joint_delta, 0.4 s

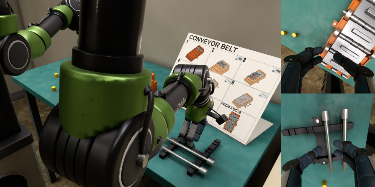R joints -12 -23 109 -10 -50 -163, 358 -174 904, -6 0 -100, -100 1 6, 23, tips 0 -21 145, 12 19 147, -12 20 147. L joints 28 -15 118 35 -97 91, 373 321 996, 6 14 -99, 44 -89 -10, 21, tips 0 20 145, 12 -19 146, -12 -19 146. Torso joints 812. Base. Camera -155 -415 1379, 65 57 -50, 66 -75 0

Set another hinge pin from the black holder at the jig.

R501508440492550511501t500501499i500500500m500500500 L500500500500500500499t500499500i500500500m500501500 B500500500
